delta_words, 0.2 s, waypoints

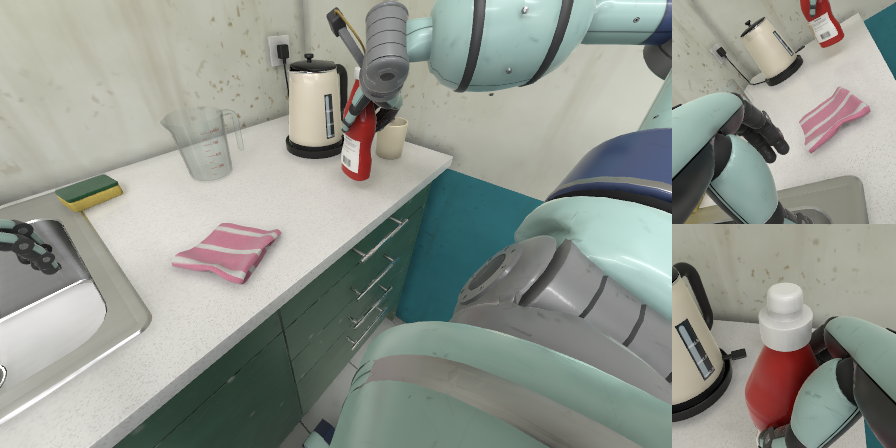R 45 191 544, -41 81 42, 71 0 71, 44, tips 15 17 124, 21 76 126, 4 75 125, -13 71 121. L -321 228 156, 10 96 25, -34 27 -90, 61, tips 15 -9 124, 21 -85 125, 4 -85 125, -12 -85 122. Camera 348, 1 64 77, 100 -1 0

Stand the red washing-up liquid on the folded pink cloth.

R left 28 up 3 near 17 ccw 9 close 15t503535489i499477494m501486496r500496499 L right 0 close 1t500500500i501500500m500500500r500501500
